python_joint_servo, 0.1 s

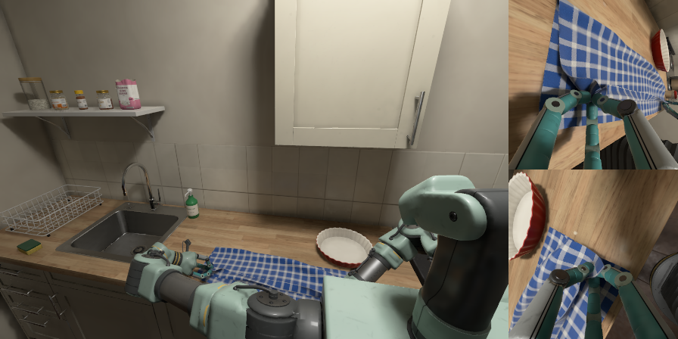R joints 91 -8 -128 114 -163 111 109, 431 0 33, 60 -24 -77, -77 12 -63, 1, tips 0 -8 148, 3 6 148, -9 7 148. L joints 62 73 -98 49 -33 72 -128, 480 565 37, 50 -57 -65, 42 -49 76, 4, tips 0 6 147, 11 -6 147, -8 -7 147. Torso joints 481. Camera -209 175 786, 90 23 -37, 23 -97 -3
right.servo_j([1.580, -0.142, -2.238, 1.989, -2.840, 1.935, 1.907])
right.gripper.move(0.001)
right.move_thumb(0.000, -0.008, 0.148)
right.move_index(0.003, 0.006, 0.148)
right.move_middle(-0.009, 0.007, 0.148)
left.servo_j([1.087, 1.275, -1.715, 0.861, -0.584, 1.253, -2.240])
left.gripper.move(0.004)
left.move_thumb(0.000, 0.006, 0.147)
left.move_index(0.011, -0.006, 0.147)
left.move_middle(-0.008, -0.007, 0.147)
torso.move(0.481)

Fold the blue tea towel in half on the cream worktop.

right.servo_j([1.572, -0.144, -2.245, 1.986, -2.847, 1.936, 1.913])
right.gripper.move(0.011)
right.move_thumb(0.000, 0.010, 0.139)
right.move_index(-0.016, -0.009, 0.134)
right.move_middle(0.011, -0.006, 0.135)
left.servo_j([1.075, 1.273, -1.711, 0.856, -0.574, 1.252, -2.249])
left.gripper.move(0.002)
left.move_thumb(0.000, -0.008, 0.139)
left.move_index(-0.007, 0.004, 0.135)
left.move_middle(0.009, 0.005, 0.135)
